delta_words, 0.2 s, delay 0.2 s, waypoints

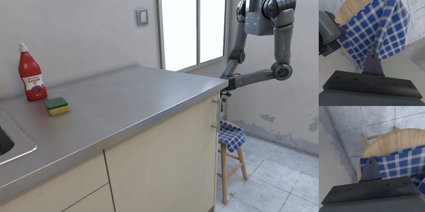R 356 738 1470, 0 100 0, 70 0 -71, 3. L 330 640 1339, 0 100 0, 10 0 -100, 3. Base. Camera 1203, -2 38 93, 100 7 0

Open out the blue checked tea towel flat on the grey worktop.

R right 4 up 12 tipaway 0 open 2 L right 1 up 15 open 3 B500500500
